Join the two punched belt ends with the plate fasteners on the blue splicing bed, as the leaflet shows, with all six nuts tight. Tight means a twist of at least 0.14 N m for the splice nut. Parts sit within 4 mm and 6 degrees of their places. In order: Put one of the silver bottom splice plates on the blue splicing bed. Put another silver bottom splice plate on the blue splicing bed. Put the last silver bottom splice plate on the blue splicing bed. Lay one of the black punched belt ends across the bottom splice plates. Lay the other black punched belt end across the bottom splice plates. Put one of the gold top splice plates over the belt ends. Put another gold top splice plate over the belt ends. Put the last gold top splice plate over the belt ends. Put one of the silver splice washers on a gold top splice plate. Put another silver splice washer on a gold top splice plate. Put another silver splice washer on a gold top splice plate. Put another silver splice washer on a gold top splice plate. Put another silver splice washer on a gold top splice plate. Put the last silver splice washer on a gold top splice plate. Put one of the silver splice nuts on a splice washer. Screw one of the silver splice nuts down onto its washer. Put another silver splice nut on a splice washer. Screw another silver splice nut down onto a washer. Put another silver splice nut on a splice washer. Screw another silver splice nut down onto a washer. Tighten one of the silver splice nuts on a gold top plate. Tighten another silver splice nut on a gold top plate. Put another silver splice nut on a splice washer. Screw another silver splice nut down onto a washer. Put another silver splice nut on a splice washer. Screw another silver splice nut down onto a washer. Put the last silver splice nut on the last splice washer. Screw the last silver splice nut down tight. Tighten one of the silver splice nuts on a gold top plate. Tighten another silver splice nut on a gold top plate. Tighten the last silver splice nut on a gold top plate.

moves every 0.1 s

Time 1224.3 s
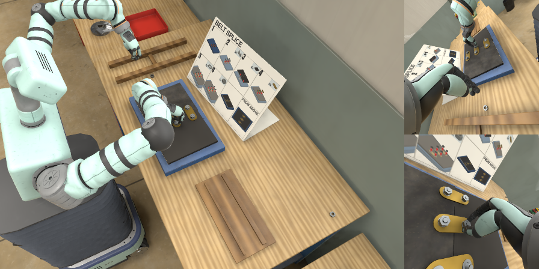C556 R475745427500600500599500486005t512527604i513551605m506538553e470672363 L431721491499600500422499563000t511451599i517467602m504464602e344688515

R500498499500504500500
R500498499500504500500
R500498499500503500500
R500498499500502499500
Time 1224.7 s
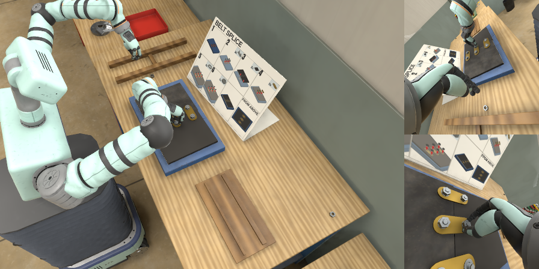C556 R475745428500600500598500481006t512527604i513551605m506538553e469671365 L431721491499600500422499563000t511451599i517467602m504464602e344688515

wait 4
Rt505509498i500493498
Rt500501500i500499500
Rt500499500i500501500
Rt501499500i500502500
Rt502498500i500502500
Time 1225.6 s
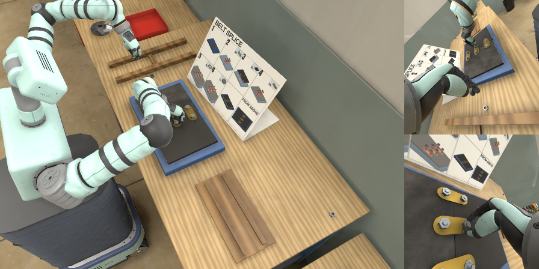C556 R476744428501600500598499481009t511524605i513553605m506538553e469671365 L431721491499600500422499563000t511451599i517467602m504464602e344688515

Rt501498500i500503500
Rt502494500i500506500m500499504
Rm500500505
Rt501497500m500500505
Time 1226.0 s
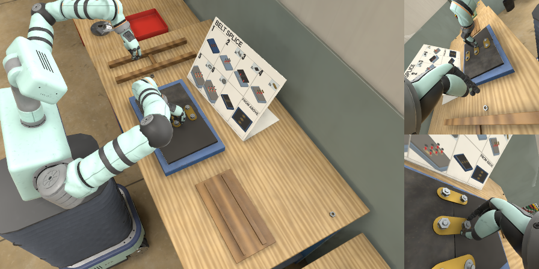C556 R476744428501600500598499481017t513519605i513559605m506537556e469671365 L431721491499600500422499563000t511451599i517467602m504464602e344688515

Rm499500505
Rm499500504
Rm500499504
Rm500500502
hold
